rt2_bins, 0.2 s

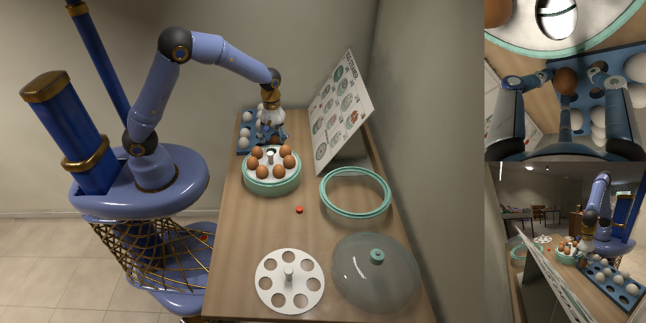R 469 203 49, 0 0 -100, -79 62 0, 45, tips 0 -30 147, 26 15 146, -26 15 147. Base. Camera 582 -702 780, -20 71 -67, 98 15 -13

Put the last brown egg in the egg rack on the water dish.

0 128 128 128 128 128 128 213 128 132 128 125 127 128 131 126 128 128 128 128
